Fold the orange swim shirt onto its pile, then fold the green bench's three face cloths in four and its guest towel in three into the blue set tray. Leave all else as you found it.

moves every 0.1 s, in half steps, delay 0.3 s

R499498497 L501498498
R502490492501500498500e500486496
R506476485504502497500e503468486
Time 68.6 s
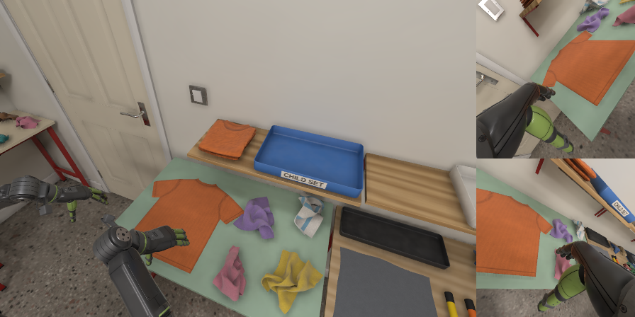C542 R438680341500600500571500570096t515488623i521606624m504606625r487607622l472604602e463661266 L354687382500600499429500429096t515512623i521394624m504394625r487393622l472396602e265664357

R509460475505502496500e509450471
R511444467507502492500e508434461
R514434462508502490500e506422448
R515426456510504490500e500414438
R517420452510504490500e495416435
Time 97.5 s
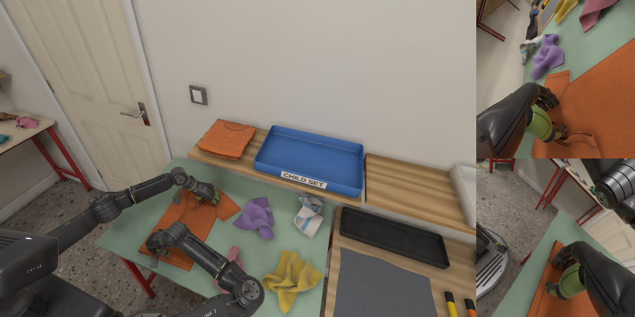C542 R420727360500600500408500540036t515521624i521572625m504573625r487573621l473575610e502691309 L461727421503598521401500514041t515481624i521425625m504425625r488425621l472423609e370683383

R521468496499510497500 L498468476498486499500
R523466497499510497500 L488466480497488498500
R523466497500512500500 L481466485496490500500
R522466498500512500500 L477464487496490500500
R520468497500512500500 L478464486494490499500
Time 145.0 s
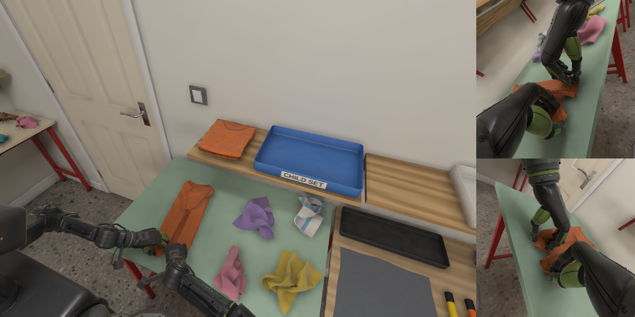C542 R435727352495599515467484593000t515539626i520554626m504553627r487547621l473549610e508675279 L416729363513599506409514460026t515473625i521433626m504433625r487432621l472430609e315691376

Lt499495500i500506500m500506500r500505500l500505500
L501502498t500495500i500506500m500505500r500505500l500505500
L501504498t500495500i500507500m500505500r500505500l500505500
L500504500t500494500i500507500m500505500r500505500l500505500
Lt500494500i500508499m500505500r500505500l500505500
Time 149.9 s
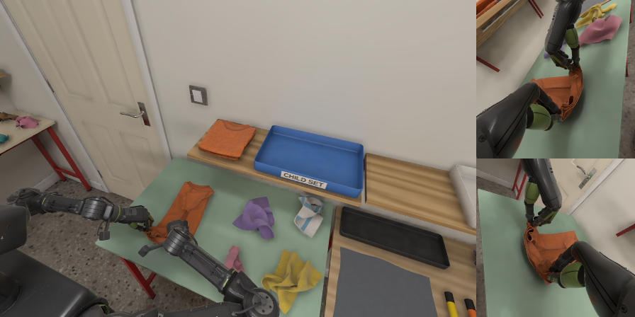C542 R437708370497600508465492593000t515539626i520554626m504553627r487547621l473549610e507667297 L404708381507600504409508459000t512459625i517448626m503450625r487453622l472451609e303671383

R515456552 L514458549501498498500
R515458552502498501500 L514458549
R513458551e493472528 L514458549500498500500
R515458552501498498500e489476533 L516460550
R515462552503498499500e488482530 L515466552504498497500
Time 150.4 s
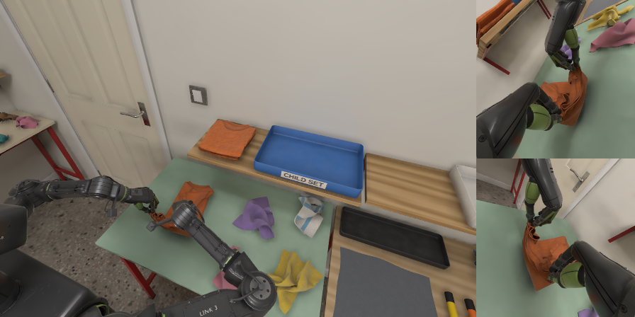C542 R441698383497600507464492593000t515539626i520554626m504553627r487547621l473549610e506662305 L408698393507600504410508458000t512459625i517448626m503450625r487453622l472451609e308665386

R517474555507498499500 L514478556507498495500
R515486554511498497500 L514490553510498494500
R509494533508500498500 L509496533509498496500
R504498509 L503498511
R501498498503500499500
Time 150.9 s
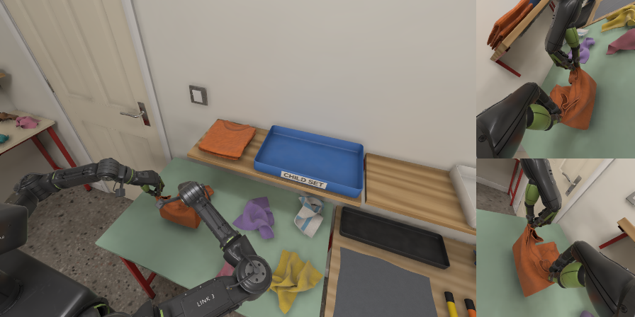C542 R446689400498599512461488591000t515539626i520554626m504553627r487547621l473549610e503657313 L413690410510599508411512457000t512459625i517448626m503450625r487453622l472451609e312662389

hold
hold
hold
hold
hold
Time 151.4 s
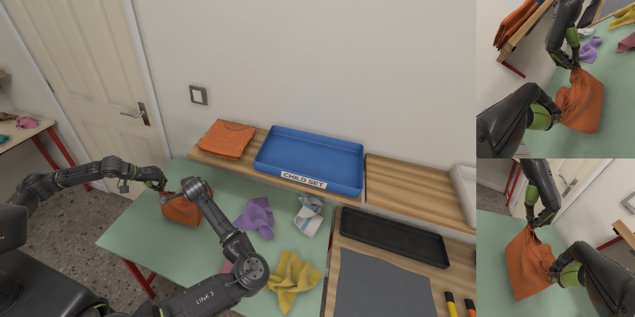C542 R447689401498599514461487591000t515539626i520554626m504553627r487547621l473549610e502658313 L414690411510599510411514457000t512459625i517448626m503450625r487453622l472451609e313662389

hold
L499498497
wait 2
R502502505502500501500 L500504504501500498500
R507510513504500500500 L501510514502500497500
R511518522507500499500 L502516526505498496500
R515522531509500500500 L502522533506498494500
R516526537511498501500 L504526539507500492500e497512496
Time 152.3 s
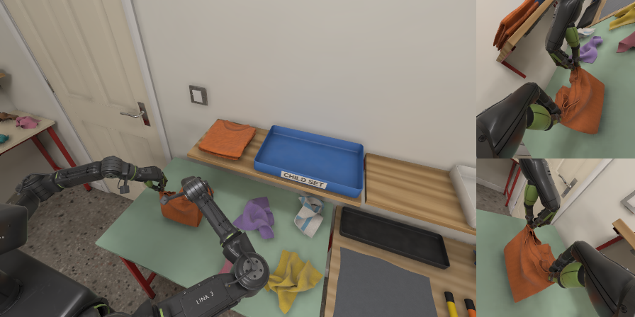C542 R448691404498599516461485591000t515539626i520554626m504553627r487547621l473549610e502659313 L414692414512599511411515457000t512459625i517448626m503450625r487453622l472451609e312663388

R520530538511498501500 L503530543507498492500
R519532540509500500500 L505530544507498495500
R516532541509500500500 L512532541507498495500
R513532542510498499500 L513534542507498495500
R513534542508500498500 L512534541506498497500
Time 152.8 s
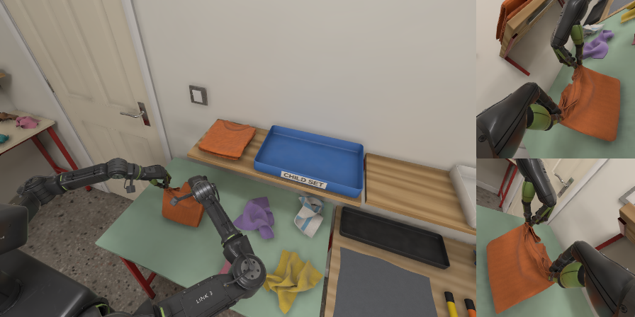C542 R453699415497597524461477589000t515539626i520554626m504553627r487547621l473549610e500664315 L416700425517597517413523457000t512459625i517448626m503450625r487453622l472451609e313667387

R511532543505500498500 L512532541506498497500
R511532543505500498500 L512532541
R512532544 L514532540503498499500
R512532544502500497500 L514532540503498502500
R511532543 L514532540
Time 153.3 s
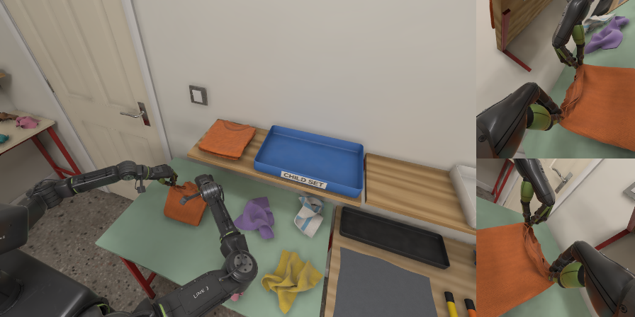C542 R457708426498596529460473587000t515539626i520554626m504553627r487547621l473549610e494669320 L419709436519596521414527456000t512459625i517448626m503450625r487453622l472451609e319671387

R512532541499498497500 L513530542501498503500
R513528539 L511528538
R510524535499500497500 L511524534501498503500
R506518526499500497500 L509518525
R504512518 L506512517
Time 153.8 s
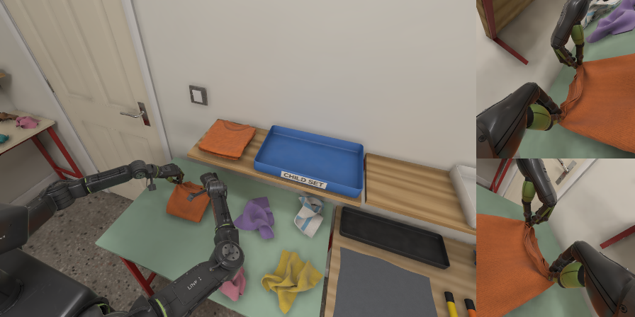C542 R461718439500596528458474587000t515539626i520554626m504553627r487547621l473549610e484671329 L424719449517596522414525455000t512459625i517448626m503450625r487453622l472451609e329673388

R502504508500500500500
R500500500 L500500500500500500500
hold
hold
hold
